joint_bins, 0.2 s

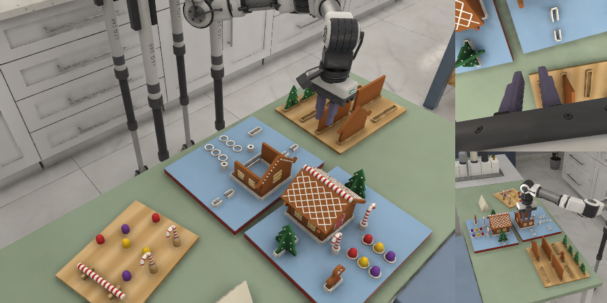R joints -31 105 85 76 77 98 45, 827 -81 165, 0 1 -100, -100 2 0, 22. Torso joints 555. Base. Camera 1254 -779 781, -55 48 -68, 66 75 0

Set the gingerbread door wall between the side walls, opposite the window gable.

106 126 126 135 129 127 146 51 128 128 128 128
